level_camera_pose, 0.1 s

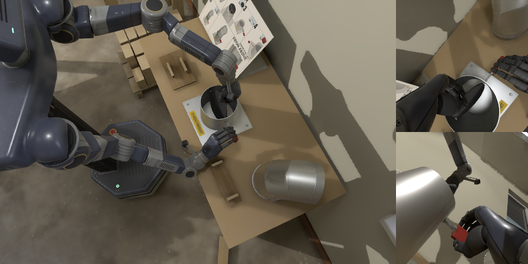R 114 1078 334, 86 17 48, 7 -97 22, 31, tips 15 23 124, 21 70 125, 4 68 125, -13 65 122, -27 66 109. L 80 1023 460, -46 88 -11, -88 -47 -10, 0, tips 15 -43 124, 21 -60 123, 4 -55 125, -12 -54 121, -27 -57 109. Base. Camera 1967, -2 95 30, 100 2 0
R529769334586517548507403522031t500500500i500500500m500500500r500500500l500500500 L520756365454588489412453490000t500500500i500500500m500500500r500500500l500500500 B500500500

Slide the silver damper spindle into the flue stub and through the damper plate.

R528769334586518548508403522016t502522494i500488497m500494498r501495499 L520755365454588489412453490000t499485493i500504499m501510495
